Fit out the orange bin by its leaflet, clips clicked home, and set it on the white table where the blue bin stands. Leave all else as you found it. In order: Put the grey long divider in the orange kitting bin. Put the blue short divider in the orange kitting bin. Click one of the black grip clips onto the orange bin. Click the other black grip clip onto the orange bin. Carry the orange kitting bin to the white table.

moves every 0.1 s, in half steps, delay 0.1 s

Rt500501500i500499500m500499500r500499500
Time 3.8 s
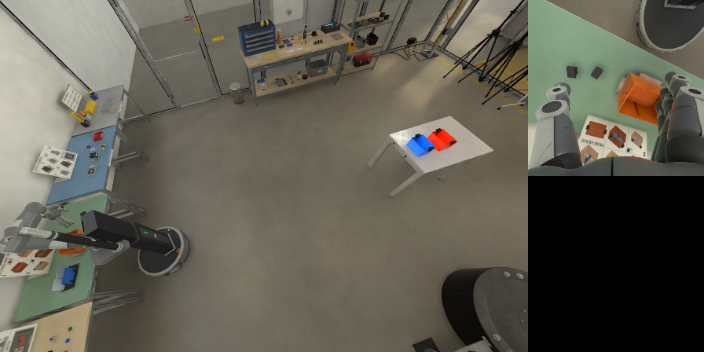C560 R000888379500600500560500420152t500408676i530590678m500590678r470590678e031791301

R501502490500504500500t500509500i500491500m500491500r500491500
R500504473500512500500t500512500i500488500m500488500r500488500
R501508450498522499500t500511499i500489499m500489499r500489499
R501512431497530501500t500508499i500490499m500490499r500490499e500526433
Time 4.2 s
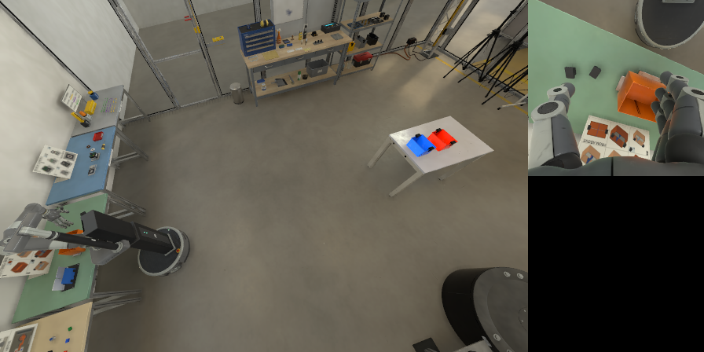C560 R000888375500600500555500416139t500417677i530580679m500580679r470580679e031791298

R502514421497536501500t500507500i500489500m500489500r500489500e492552405
R501516416498536499500t500507500i500488500m500488500r500488500e487576395
R499516416498536499500t500507500i500488500m500488500r500488500e488592396
R501514416496538499500t500507500i500488500m500488500r500488500e491604401
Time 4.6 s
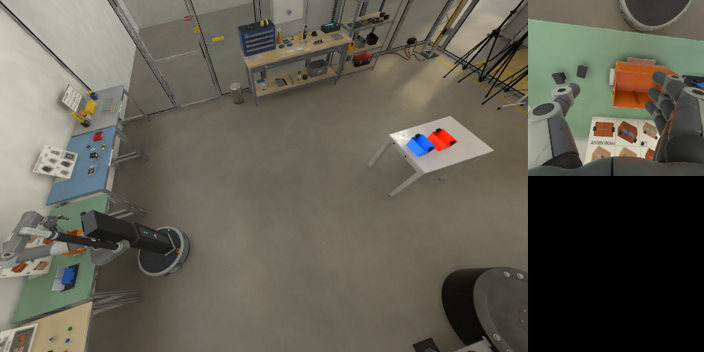C560 R000892357499600499530499405118t500425676i530567678m500567678r470567678e030802279

R501514416496538501500t500508499i500488500m500488500r500488500e496610411
R499516416496536501500t500508499i500488500m500488500r500488500e502618419
R501518416496536499500t500509499i500488500m500488500r500488500e506620433
R500518418496536499500t500510500i500488500m500488500r500488500e514620442
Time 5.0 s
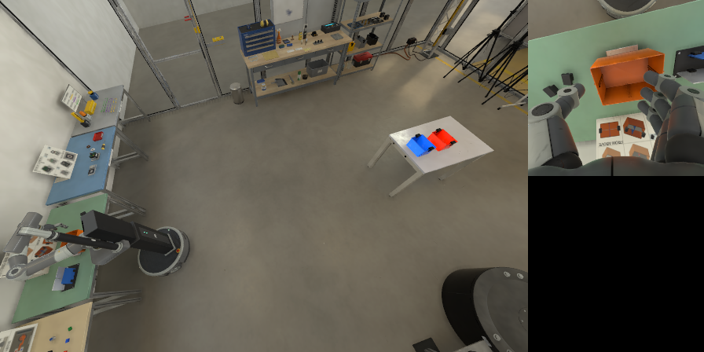C560 R000895336497600498497498400092t500435676i530551678m500551678r470551678e031833253

R500516420496536501500t500511500i500488500m500488500r500488500e516620455
R502514425496534501500t500512500i500488500m500488500r500488500e516624467
R502516427494534500500t500511500i500488500m500488500r500488500e514626483
R500518425494536500500t500512500i500488500m500488500r500488500e520614489
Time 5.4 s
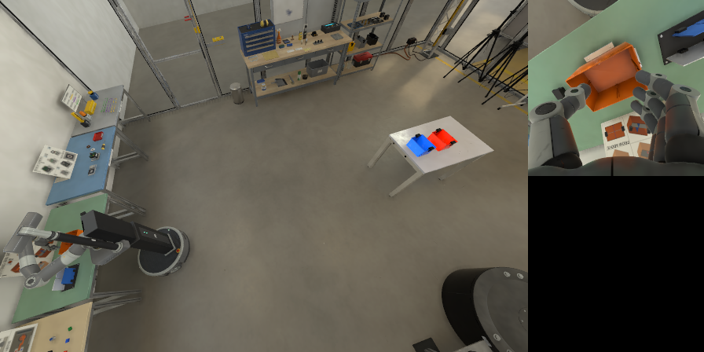C560 R000897320495600498474496404070t500446676i530539678m500539678r470539678e035855246

R500516420494536498500t500512500i500488500m500488500r500488500e528596490
R504512434494530498500t500512500i500488500m500488500r500488500e526562491
R503508470t500512500i500495500m500495500r500495500
R501504496t500512500i500495500m500495500r500495500
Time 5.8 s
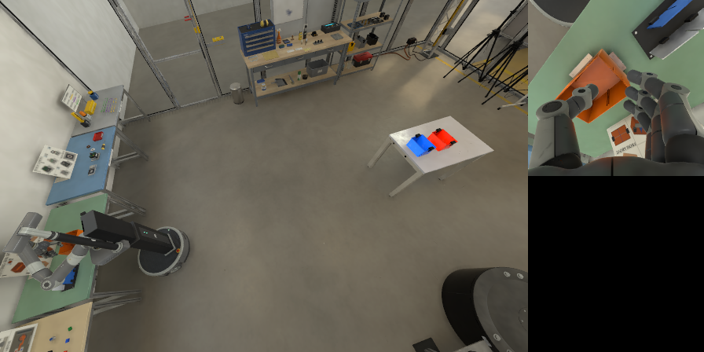C560 R000900305494600497452494413043t500459676i530525678m500525678r470525678e041877243

Rt500512500i500497500m500497500r500497500
Rt500512500
Rt500502500
Rt500509497i500494498m500494498r500494498
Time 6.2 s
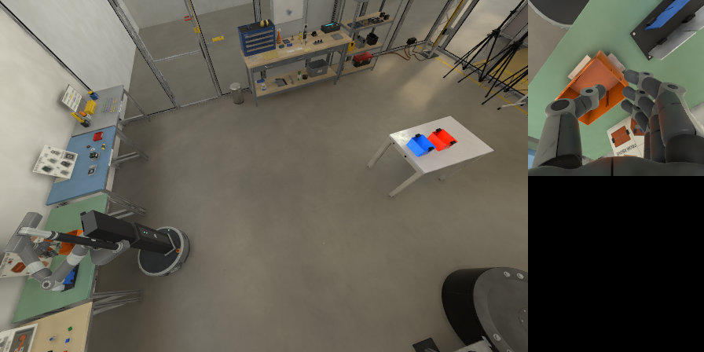C560 R000900305494600495452493413026t500472676i530521678m500521678r470521678e041877243

Rt500505500i500499500m500499500r500499500
R501500498500494500500t500510498i500496499m500496499r500496499
R500500494500480500500t500499501i500503501m500503501r500503501
R500500487502462501500t500500501
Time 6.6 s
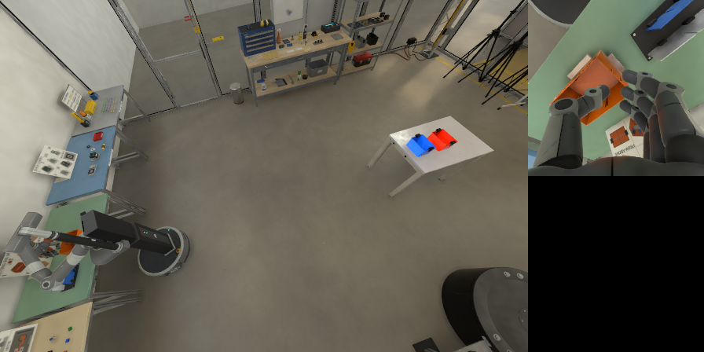C560 R000901305495600495455493411017t500478675i530518677m500518677r470518677e041877243

R500500481504440501500
R499500477504424499500i500501500
R500502473504414499500
R501502471504408499500
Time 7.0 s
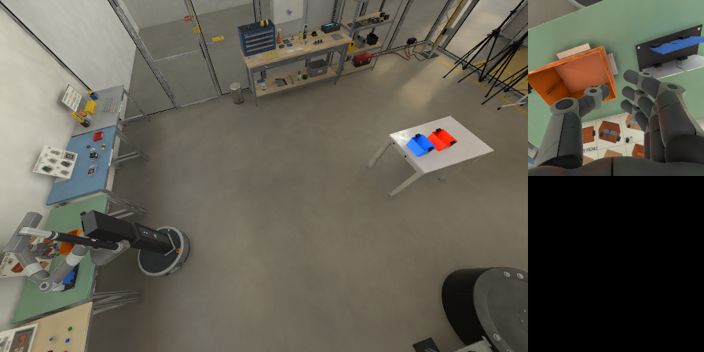C560 R000901300497600495504496400021t500477676i530521678m500521678r470521678e044872240

R501500471504404499500
R499500470504404501500
R499502468504406501500
R500502466504406501500
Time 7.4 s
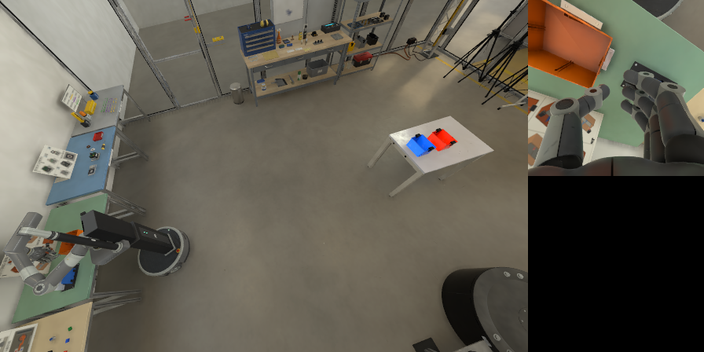C560 R000901293500600498577498436021t500477676i530521678m500521678r470521678e051861234

R501500463504404501500
R500500458504404501500
R500502454502406501500
R501502450502406501500e537458489
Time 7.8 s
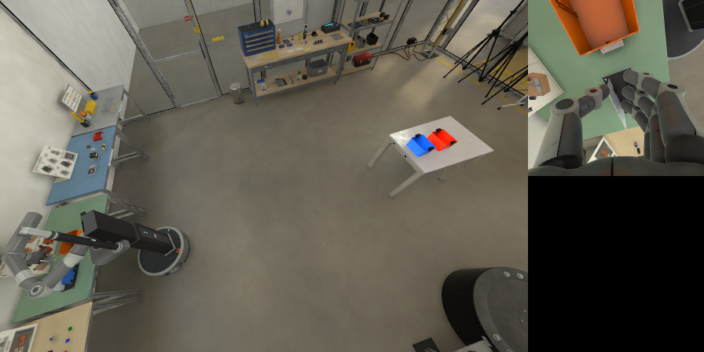C560 R000902285501600500600499497021t500477676i530521678m500521678r470521678e058853231

R502502448500406500500e539460489
R500502446500404500500e536456492
R500502446499404502500e533456496
R500504448499406502500
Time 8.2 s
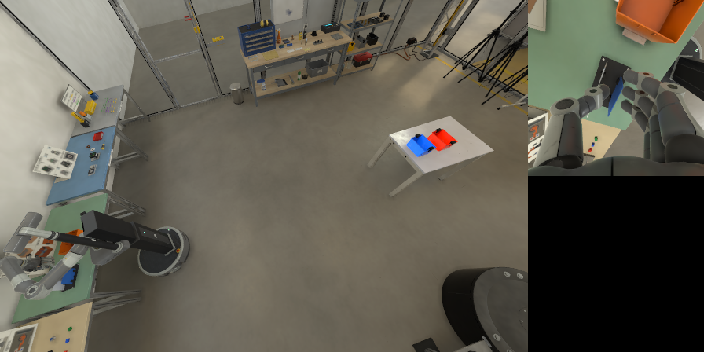C560 R000903271500600500569499573021t500477676i530521678m500521678r470521678e067840229

R500504448500406500500
R502502448500404500500
R500504452501404503500e528458505
R501506456503406505500e525462506
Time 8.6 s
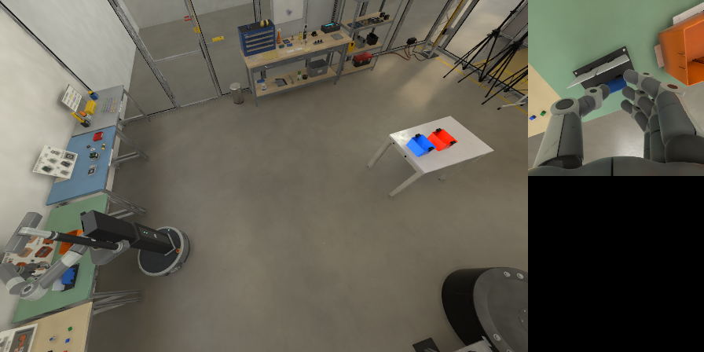C560 R000903261500600501510499600021t500477676i530521678m500521678r470521678e072831230

R502506459503406505500e525462508
R502506461503404505500e522462509
R501508463503404505500e519458512
R501508465505406506500e514458515
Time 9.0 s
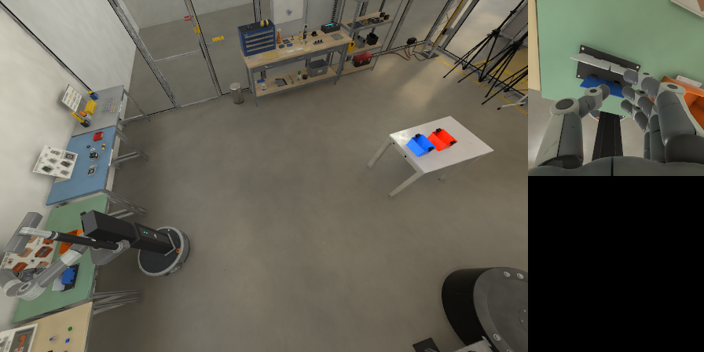C560 R000905252496600501439496579021t500477676i530521678m500521678r470521678e077822231

R501508465505406506500e512460516
R502508465503408505500e509460518
R501508469503412505500e505462518
R500514473503424505500e499470516
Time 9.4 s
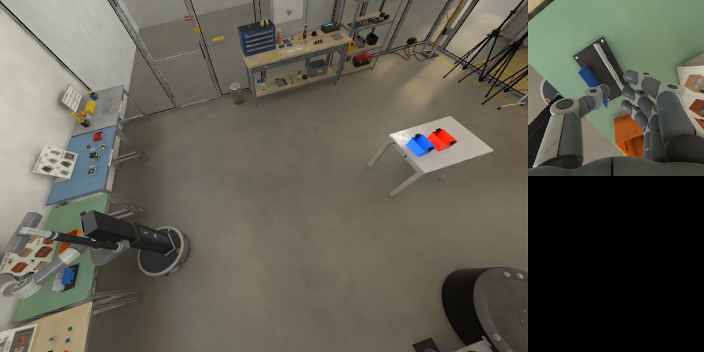C560 R000907244492600499402492519021t500477676i530521678m500521678r470521678e079813235

R501526477503440505500e494484513
R501538484501456503500e490498505
R500550492499472502500e487512496
R499552497499486502500
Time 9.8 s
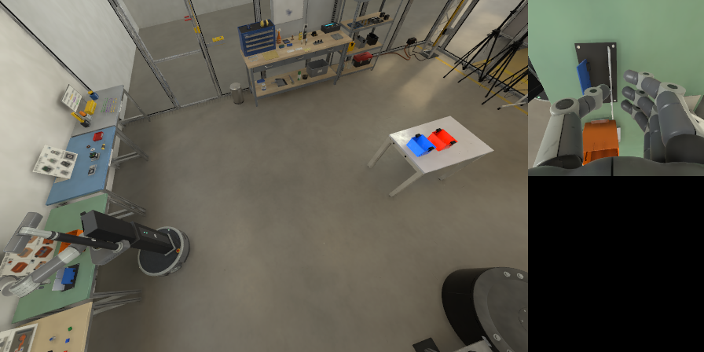C560 R000916239490599497404489474021t500477676i530521678m500521678r470521678e077810237

R500540500
R500524500
R500510500500500500500
hold
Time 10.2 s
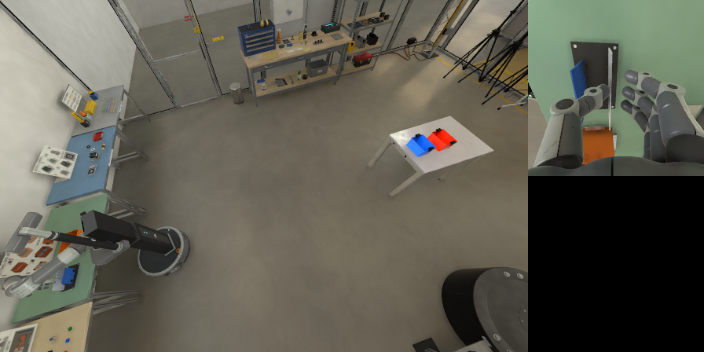C560 R000922239490599496404489472021t500477676i530521678m500521678r470521678e076813236

hold
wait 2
R507518498t500505500i500495500m500495500r500495500
R511534497
R509538499t500505500m500495500r500495500
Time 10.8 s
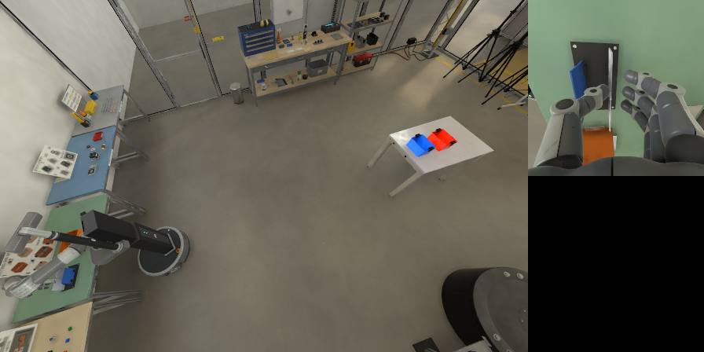C560 R000925239490599497404490472017t500479676i530519678m500519678r470519678e076814235

R504530499t500505500i500495500m500495500r500495500
R502516501t500505500i500495500m500495500r500495500
Rt500505500m500495500r500495500
Rt500505500i500495500m500495500r500495500
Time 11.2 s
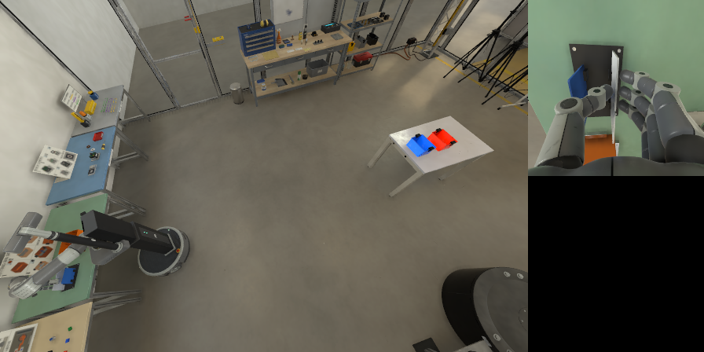C560 R000930239490599497405489472006t500484676i530513678m500513678r470513678e076816234

Rt500505500i500495500m500495500r500495500
Rt500501500i500495500m500495500r500495500
Rt500510496i500496498m500495498r500495498
Rt500520489i500491495m500490495r500490495
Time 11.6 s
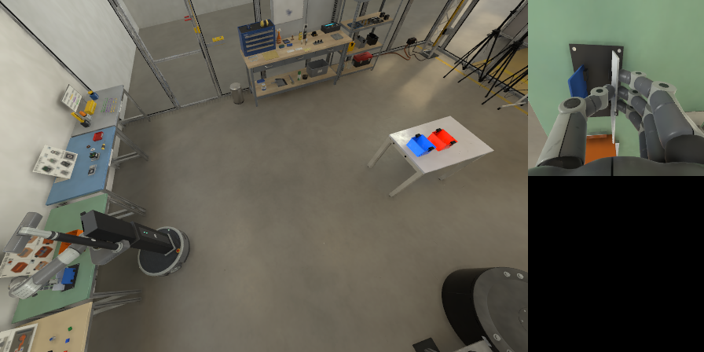C560 R000930239490599497405489472000t500487677i530510679m500510679r470510679e076816234

Rt500529483i500487493m500486492r500486492
hold
Ri500486494m500485493r500486493
Rt500527485
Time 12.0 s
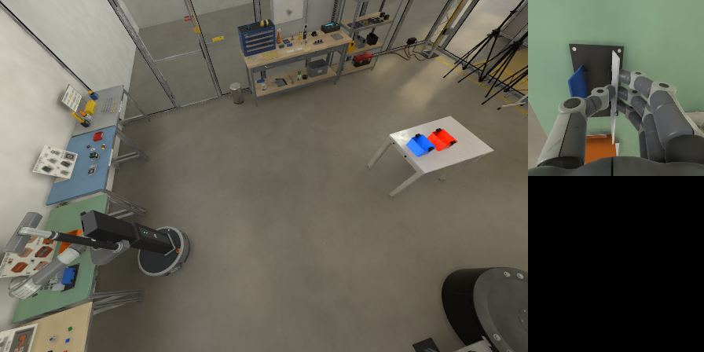C560 R000930239490599497405489472000t500489675i530509677m500509678r470509677e076816234

hold
R500496500
R500478500
R500456500e513482506
R500432500e517470512
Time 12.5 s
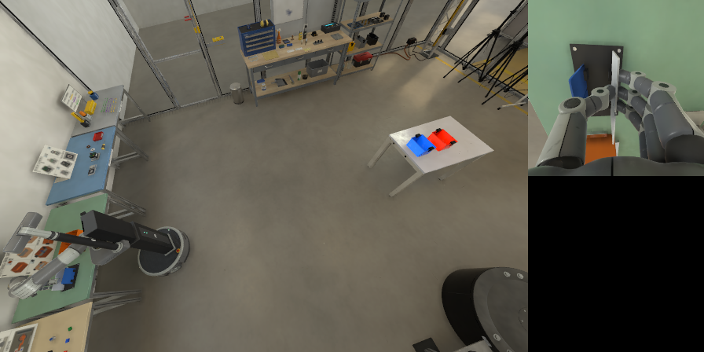C560 R000928239490599497405489472000t500489675i530509677m500509678r470509677e076815235

R499414502e519458519
R499404510e518452524
R497406524e512452529
R494422546
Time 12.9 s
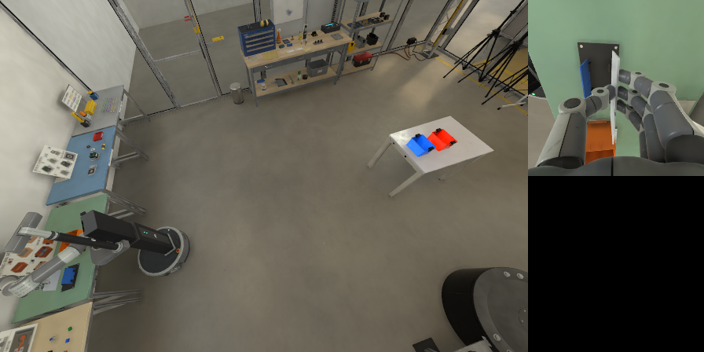C560 R000910240489599496405489472000t500489675i530509677m500509678r470509677e080806239

R491442568
R488468586
R487486596
R488498599e471480527
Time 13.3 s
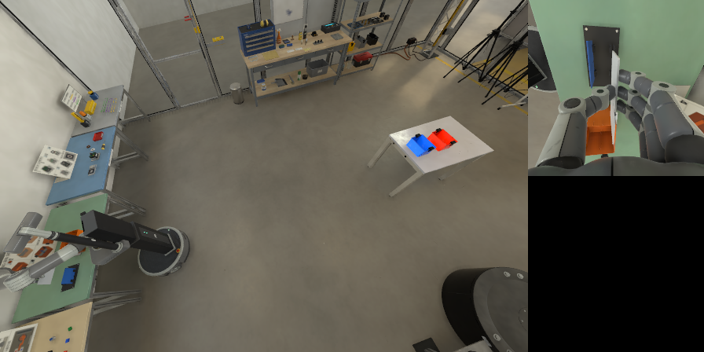C560 R000897254489599496405489472000t500489675i530509677m500509678r470509677e079796247

R487500601e468486523
R487502601
R487502601
R489502601502500501500
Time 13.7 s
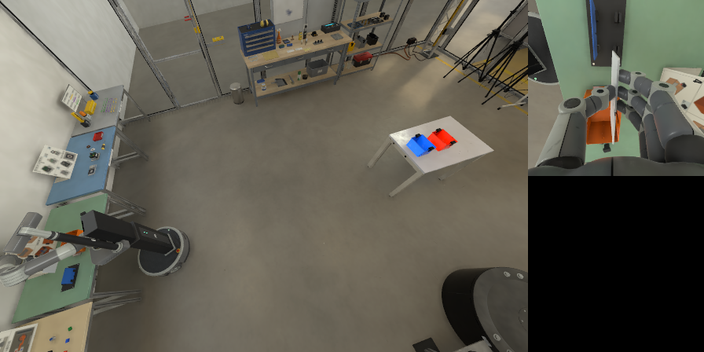C560 R000897279490599496405489472000t500489675i530509677m500509678r470509677e069790256

R489502601e460490534
R487502601e456494534
R488502599e455492538
R490500593e457494537
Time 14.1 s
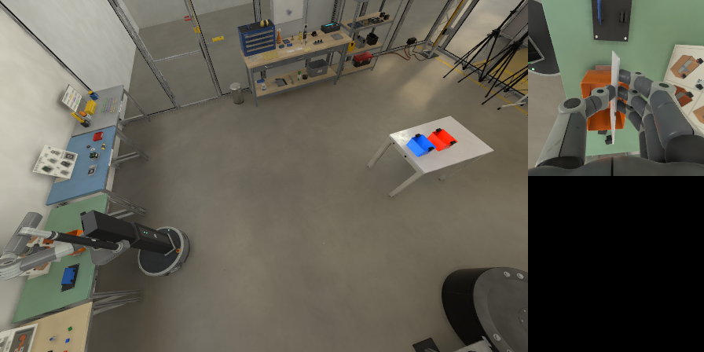C560 R000898302490599496405489472000t500489675i530509677m500509678r470509677e059788265

R491500581
R492500558
R495500536
R499500516
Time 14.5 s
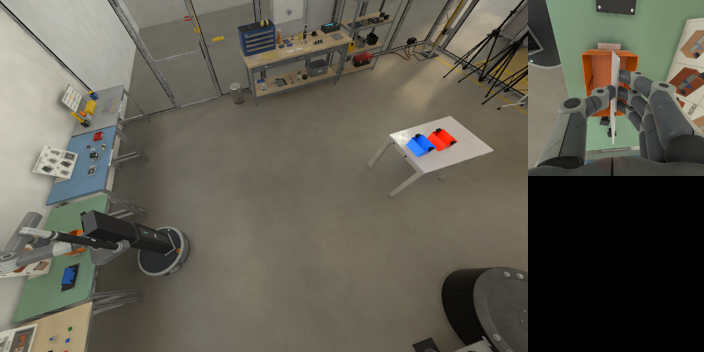C560 R000898318490599496405489472000t500489675i530509677m500509678r470509677e052787271

hold
hold
hold
hold
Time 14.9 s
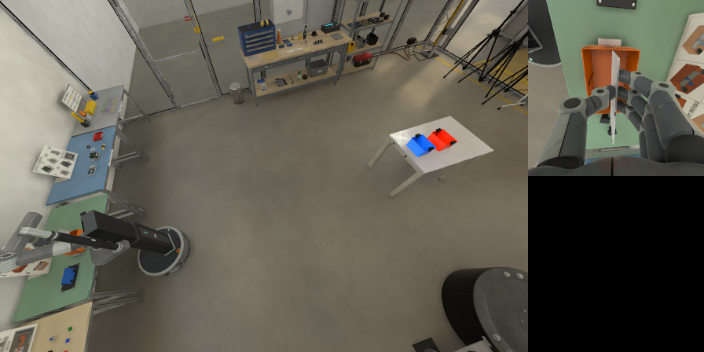C560 R000898319490599497405489472000t500489675i530509677m500509678r470509677e052787271

R500502500
R499506502
R501510503
R501510503499498502500
R501510503
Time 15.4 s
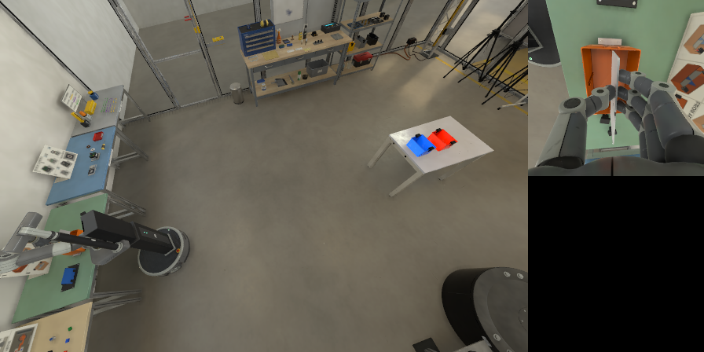C560 R000900319490599497405489472000t500489675i530509677m500509678r470509677e052787271

R500510500
R500510500
R500510500
R500510500
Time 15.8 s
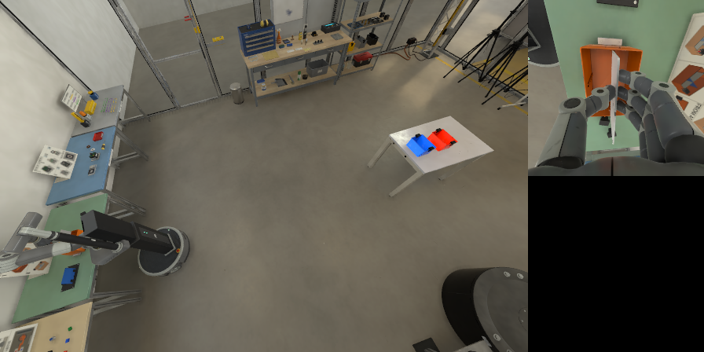C560 R000902319489599497405488471000t500489675i530509677m500509678r470509677e051788271

R500510500
R500510500
R500506500
hold
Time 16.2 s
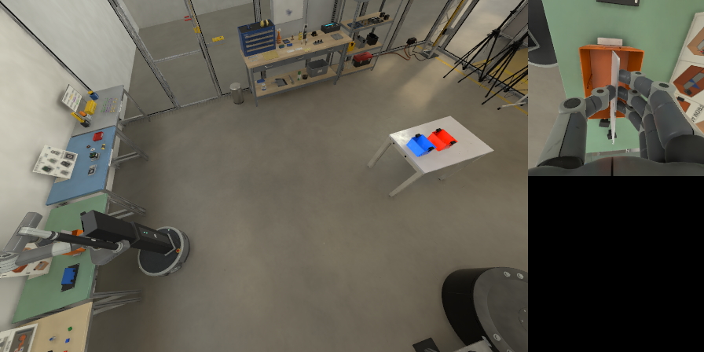C560 R000904319489599496405488471000t500489675i530509677m500509678r470509677e050789271

hold
R500516500
R500534500e482520490
R500552500
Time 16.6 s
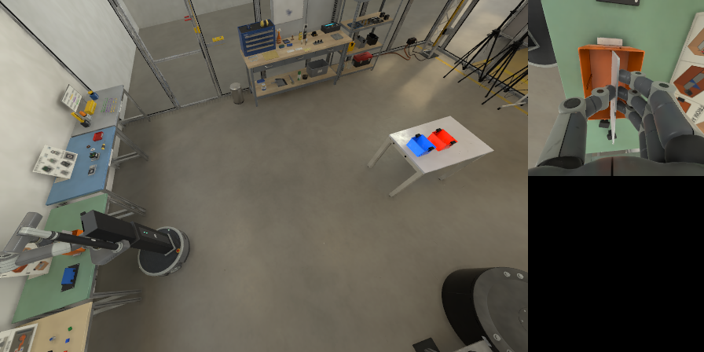C560 R000907319489599496405488471000t500489675i530509677m500509678r470509677e048791270

R500564500
R501568503
R502566501
R500558500e473532494
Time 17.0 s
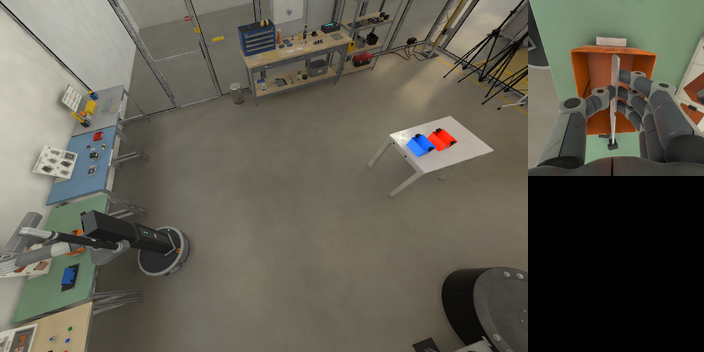C560 R000921319489599496405489471000t500489675i530509677m500509678r470509677e040797270

R500546500
R500530500
R500516500
hold
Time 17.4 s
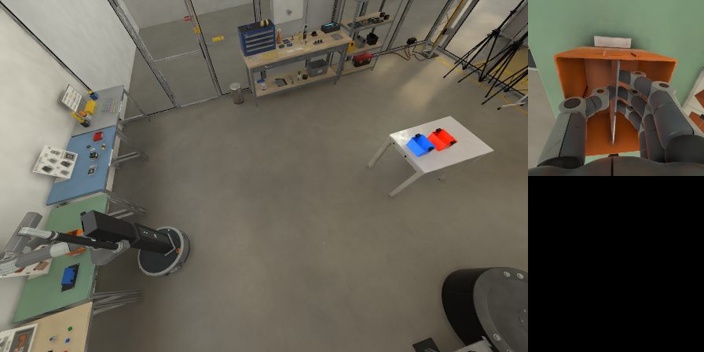C560 R000931319489599496405489471000t500489675i530509677m500509678r470509677e037802269

hold
Rt500520490i500489495m500489495r500489496
Rt500507497i500496499m500496499r500496499
Rt500499500i500501500m500501500r500501500
R500496500t500498500i500502500m500502500r500502500
R500480500t500497500i500503500m500503500r500503500
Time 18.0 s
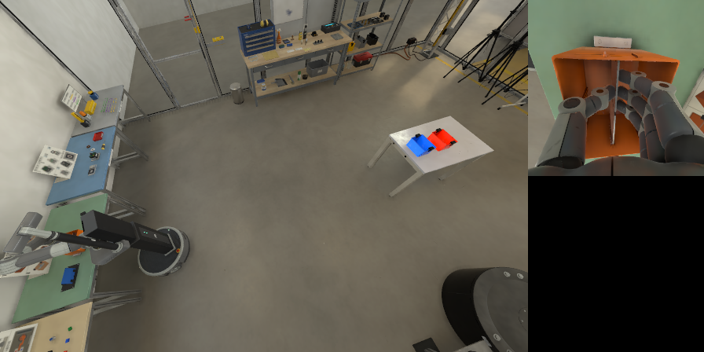C560 R000931319489599496405488471000t500487675i530510678m500510678r470510678e037802269

R500460500t500496500i500504500m500504500r500504500
R501440496t500490500i500509500m500509500r500509500
R502430492t500492500e537468497
R508444480r500507500
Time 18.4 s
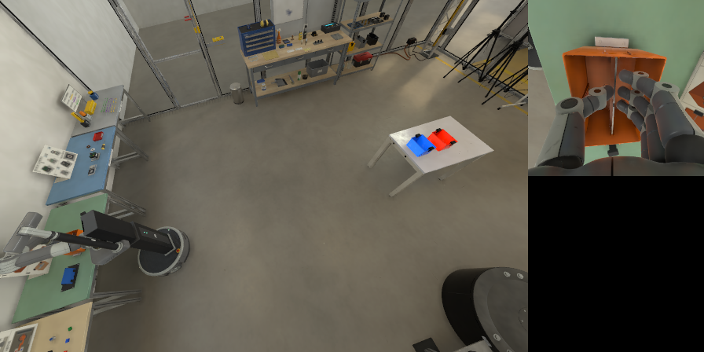C560 R000922319489599496405488471008t500483676i530514678m500514678r470514678e041797270

R514468461i500503500m500503500
R522490436
R528504417e549502457
R531510407501500498500e553508452
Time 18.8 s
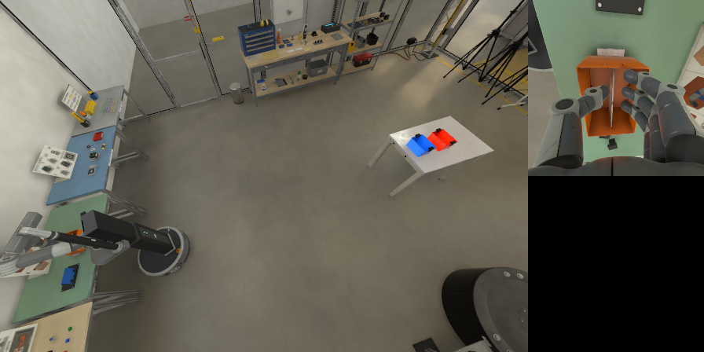C560 R000914310489599496405488471020t500477676i530520678m500520678r470521678e051792266

R534512406e554508454
R533512408e555510457
R534512406
R532512405
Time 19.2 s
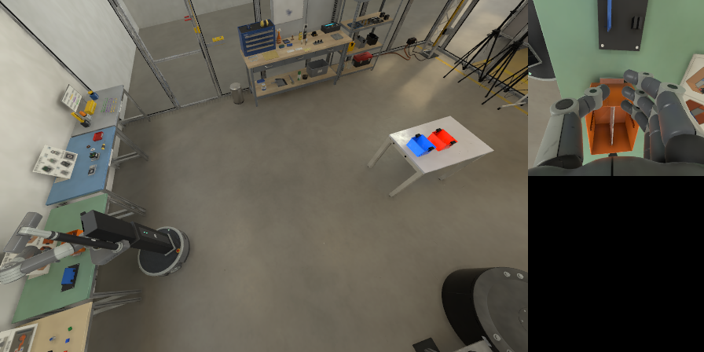C560 R000917287489599497405489471020t500477676i530521678m500520678r470521678e067795253

R532512405501500498500
R534512406e553520464
R534512406e555522465
R531510413e548518473
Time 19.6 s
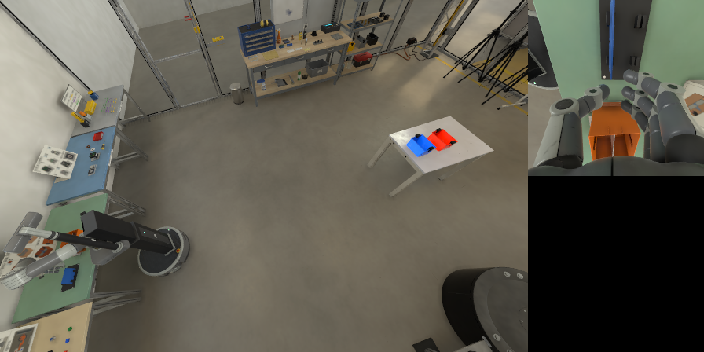C560 R000920266490599498405490472020t500477676i530521678m500520678r470521678e079799245

R526508424e540516479
R517506445e528512486
R513506466
R505502485
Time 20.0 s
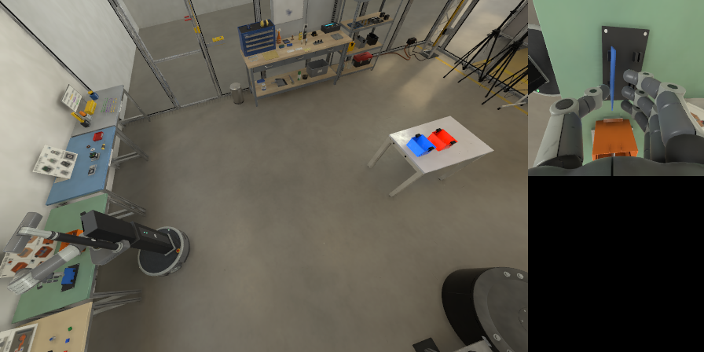C560 R000921252490599498405490472020t500477676i530521678m500520678r470521678e086801241

hold
hold
R500500500
hold
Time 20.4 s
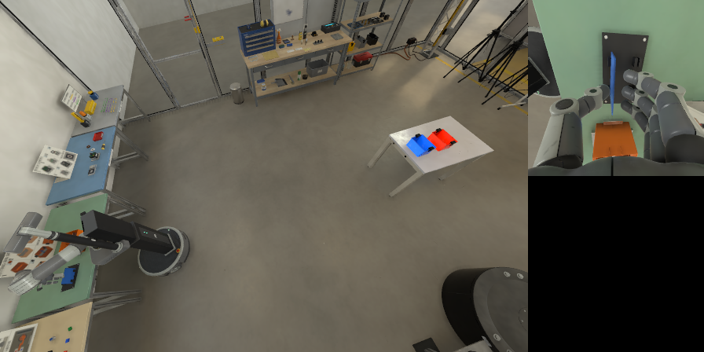C560 R000921249490599497405490471020t500477676i530521678m500520678r470521678e086802241

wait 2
R501520503t500504500i500496500m500495500r500495500
R501538503498502499500
R500538500t500504500i500496500r500495500
R500530500t500504500i500496500m500495500r500495500
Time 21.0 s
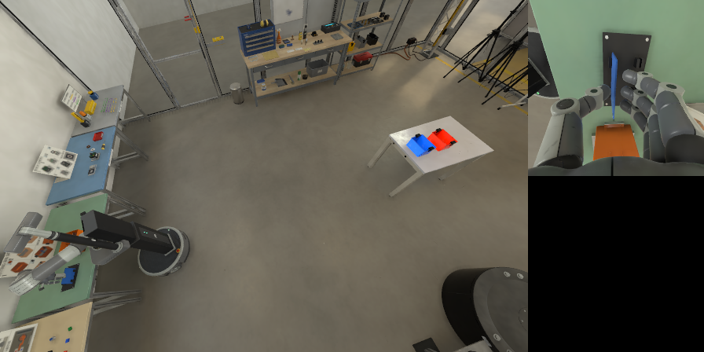C560 R000927250490599497404490472013t500480676i530518678m500517678r470517678e084804240

R502516501t500504500i500496500m500495500r500495500
Rt500504500i500496500m500495500r500495500
Rt500504500i500496500m500495500r500495500
R500500500t500504500i500496500m500495500r500495500
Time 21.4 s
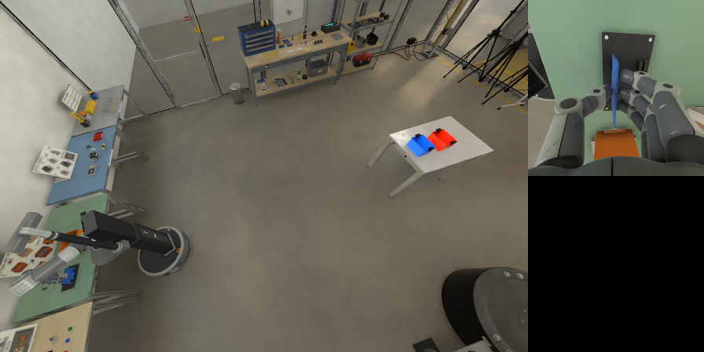C560 R000930250490599497404490472005t500483675i530514678m500512678r470513678e083805239

Rt500504500i500496500m500496500r500495500
Rt500499500i500495500m500499500
Rt500504498i500498499m500497498r500497498
Rt500515493i500494497m500491496r500492496
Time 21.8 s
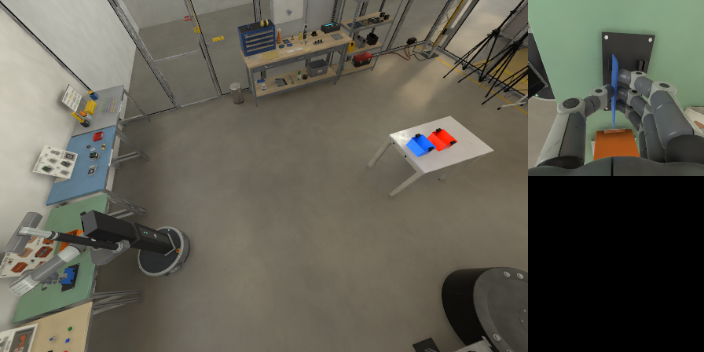C560 R000930250490599497404490472000t500486676i530510678m500509679r470509679e083805239

Rt500526487i500490495m500487494r500487494
Rt500528485i500488494m500485493r500486493
Rr500485493
Ri500487494
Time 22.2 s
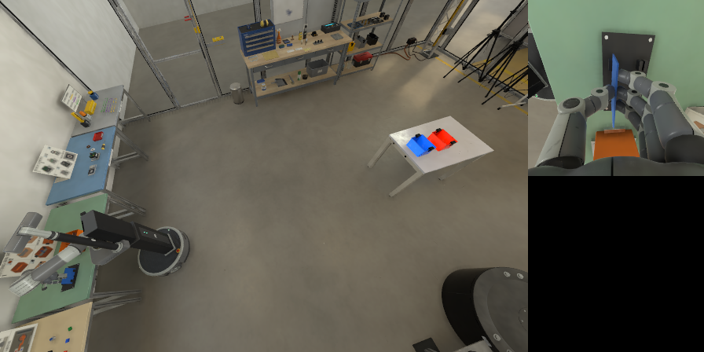C560 R000930250490599497404490472000t500488675i530508677m500508678r470508678e083805239

R500496500
R500478500e512494502
R500456500
R502430501
R499410502
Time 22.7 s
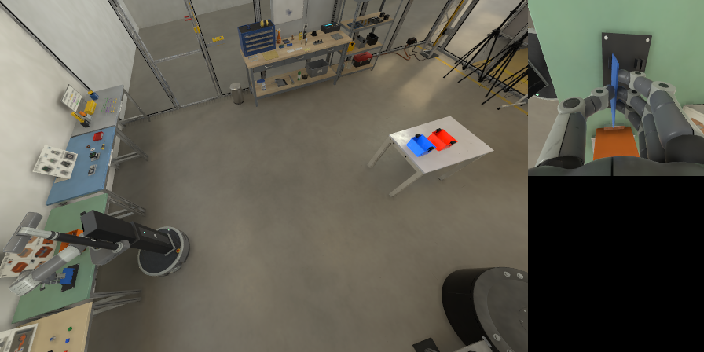C560 R000925249490599497404489472000t500488675i530508677m500508678r470508678e085803240

R497402510501496498500e525454533
R495404517503490499500
R490424532503482499500
R486444546500474500500
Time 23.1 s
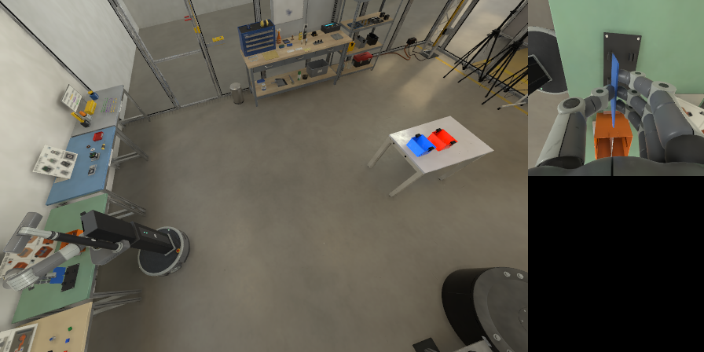C560 R000904251490599496406489469000t500488675i530508677m500508678r470508678e091792248

R482470557500468500500
R480488563501466498500
R480498565501466498500e458474541
R480500565500464500500e460480540
